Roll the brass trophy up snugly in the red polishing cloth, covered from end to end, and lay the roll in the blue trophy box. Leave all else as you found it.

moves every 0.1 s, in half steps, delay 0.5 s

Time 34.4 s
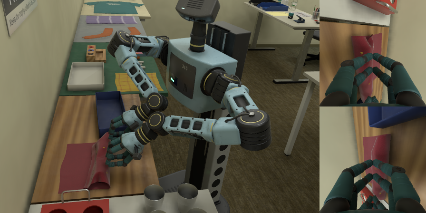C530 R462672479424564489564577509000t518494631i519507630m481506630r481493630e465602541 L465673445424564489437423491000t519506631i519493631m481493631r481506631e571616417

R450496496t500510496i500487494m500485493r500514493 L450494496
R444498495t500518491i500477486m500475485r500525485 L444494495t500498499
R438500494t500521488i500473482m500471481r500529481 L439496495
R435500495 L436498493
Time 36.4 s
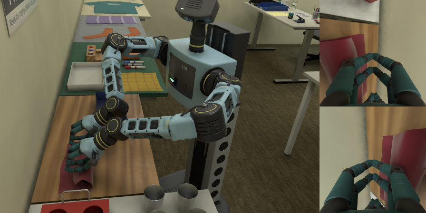C530 R427675474425565489564576509000t518494630i519504630m481504630r481495630e458605548 L433676440424564489436423491000t519505631i519494631m481495631r481505631e543614421

R504528502t500501499i500500499m500498499r500502499 L508530502
R476520498m500498499r500502499 L479520500t500498498
R461508497t500501499i500499499m500498498 L461506497
R452498497t500506498i500495498m500492496r500508496 L452496497t500496498i500507497m500506497r500493497
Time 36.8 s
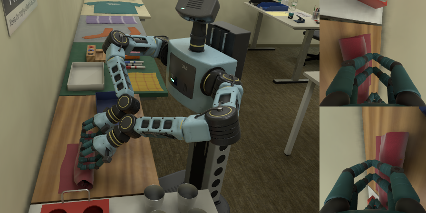C530 R439674475424564489564577509000t518494630i519504630m481505630r481495630e459603546 L445675442424564489437423491000t519505631i519494631m481494631r481505631e553614418

R446496496t500514493i500484491m500481489r500519489 L448496495t500491496i500512494m500512494r500487494
R441498496t500521488i500475483m500471480r500529480 L444498495t500489495i500516492m500515492r500484492
R441500496m500472481r500528481 L446498496
R456498497t500520489r500528482 L459494496m500515493e463492514
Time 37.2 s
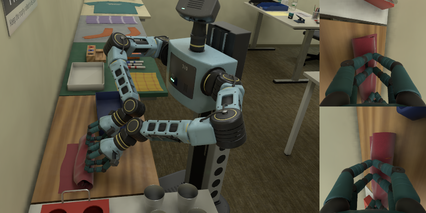C530 R440677476424564489564577509000t518493631i519505629m481506631r481493630e460605545 L446678442424564489437423491000t519506631i519493631m481494631r481506631e553616418

R475492500i500474484 L476490498
R493484501m500472482 L493482501t500489495i500516492r500484492
R507474504 L507474504
R528476506t501520489i500473483r500529482 L528476506
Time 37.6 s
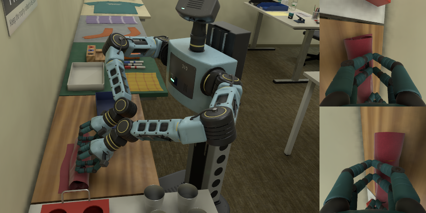C530 R432677474424565490564576509000t518494630i519504629m481505630r481494630e458606547 L438678441424564489436423491000t519505630i519494630m481495630r481506631e546615420

R547484509m500471481e510480494 L548484508i500516492m500516492
R553492508e512484491 L553494508t500493497i500512495m500511495r500488495
R545498508t500518490i500477485m500475484r500525484e510492490 L545498508t500498499i500504498m500503498r500496498
R528500506t500511495i500486492m500484491r500516491 L528500506i500503498r500496498
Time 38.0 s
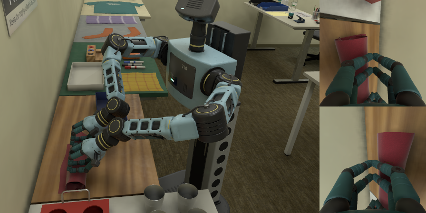C530 R426676474424565489564576509000t518494630i519504629m481505630r481495630e457606548 L433677440424564489436423491000t519505630i519494630m481495630r481506631e542614421

Rt500504498i500496497m500494496r500506496 Lt500498499m500503498r500497498
Rt500501500i500500499m500498499r500501499 Lt500498499i500504498
Rt500501499i500500499m500498498
hold
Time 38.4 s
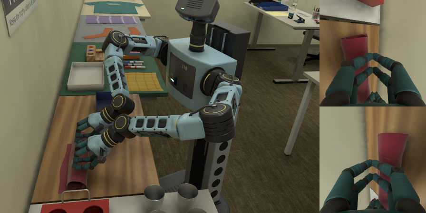C530 R432673474424564489564577509000t519494630i519504629m481505630r481495630e458603547 L438674441424564489437423491000t519505630i519494631m481495630r481506631e547613420

Lm500503499
R505504503 L505506503
R512516504 L513516505
R510524503m500497499 L512524504t500498499
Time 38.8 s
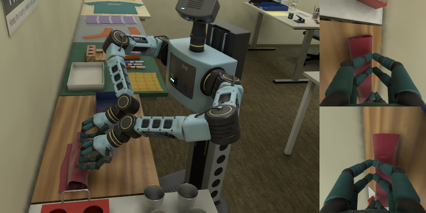C530 R435673475424564489564577509000t519493631i519506629m481506630r481493630e459603547 L442674441424564489437423491000t519506631i519493630m481494630r481507631e550613419

R499524502 L501524503
R482516499t500500501i500502502m500501501r500499501 L482516499i500504498
R464506499 L465506497
R454498498 L454496496e458492514
R447498497t500503500i500501502m500498501r500503500 L448494495e452488517
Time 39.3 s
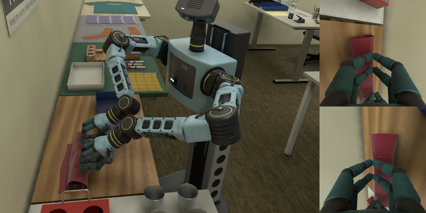C530 R436675475424564489564577509000t519493630i519506629m481507630r481493630e459603546 L443676441424564489436423491000t519506631i519493630m481493630r481507631e550614419

R444498495t500504499i500500501 L444494495
R438500494t500505499m500497500r500500499 L440498493
R435502495t500506499i500499501m500495499r500499499 L436498493t500494497i500509496m500509496r500491496
R431504493t500506499m500494499 L434500492t500490495i500515493m500515493r500485492
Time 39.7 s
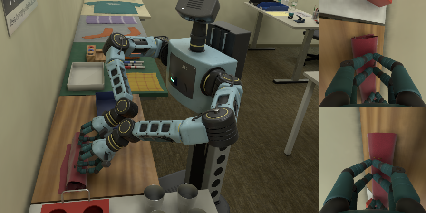C530 R433677474424564489564577509000t519492631i519505630m481508631r481492631e459605546 L440679441424564489436423491000t519506631i519493630m481493630r481507631e548616419

R430504494t500507499i500498501 L433502494i500515493m500515493r500484492
R430506494i500497501r500500499 L433502494t500490496i500515493
R435506495t500508496i500495497m500493496r500507497 L435502495e444502536
R439506495t500518491i500482490m500481489r500521490 L440504493i500515493r500484492e446502537
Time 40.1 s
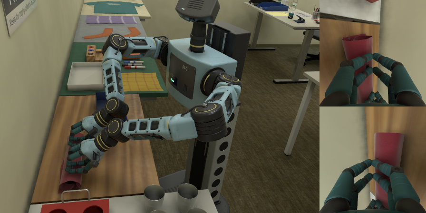C530 R423677473424564490564576509000t519492632i519504630m481506632r481492631e457607547 L429678439424564489436423491000t519506630i519494630m481494630r481507631e538614423

R452502497t500525485i500472480m500471480r500531482 L453500495t500489495
R470498497t500526484i500470478m500470478r500532480 L471496498i500515493m500515493r500483492
R487486500500500500500i500470479 L487486500500500500500
R499472502499500497500t500525485 L500472500500500496500i500516492
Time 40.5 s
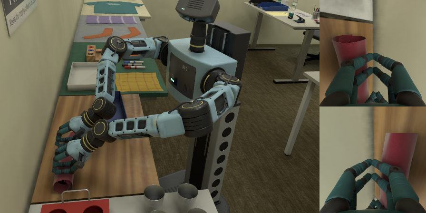C530 R411677471425565490564576509000t519493634i519504632m481503632r481490631e457610547 L418678438424564489436423491000t519506630i519495630m481495630r481506630e529615428

R510456503501500489500m500470479 L511456501502500488500m500515492
R520446506502500476500 L521446502502498476500
R530452507504500463500t500520488i500475483m500475483r500525484 L530452507506500464500t500493497i500512494m500511494r500488494
R536468508506500455500t500497498i500500497m500501497r500502497 L538468509505500457500t500511501i500492500m500492500r500507500
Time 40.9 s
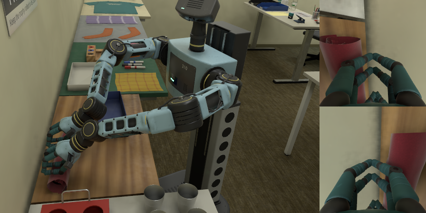C530 R405677471425565490564576509000t519494632i519504631m481502631r481493631e457612547 L412678437424565489436424491000t519505630i519494631m481495630r481506631e524614432

R544488508507500454500t500472500i500530501m500533501r500472501 L545486513508502452500t500531501i500470501m500469501r500530501
R548506508508500452500t500460499i500539501m500540501r500461501 L548502512508502452500t500536500i500468501m500468501r500532501
R550514509506500455500i500540501m500540501 L550510513507502454500t500528500i500468500m500468500r500532500
R545516508504498459500r500478499 L546514511507500458500i500482499m500482499r500518499
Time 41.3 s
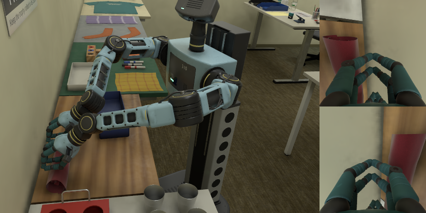C530 R408670471432573491572569510000t519494632i519504631m481502631r481492631e456608549 L414671437432572489428431489000t519505630i519494631m481495631r481506631e525608432

R536514508503500465500 L538512509506500464500
R526510507503500474500m500504499 L528508508503500474500
R516506504i500501499r500499499 L518504505502500483500
R510502503502500492500
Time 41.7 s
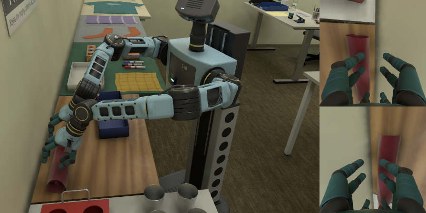C530 R414669472451587494586550512048t519465633i519529633m481530633r481468632e455608550 L421670438450586493415449488048t519535632i519470632m481470632r481530632e524606433

hold
L504500502
hold
hold
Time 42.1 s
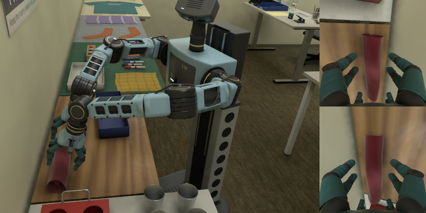C530 R420672473468595495594533513076t519454631i519546631m481546631r481454631e455610550 L427672439467594495407467486069t519543632i519457631m481457631r481543631e521607436

Rr500500501
hold
L502498501
hold
hold
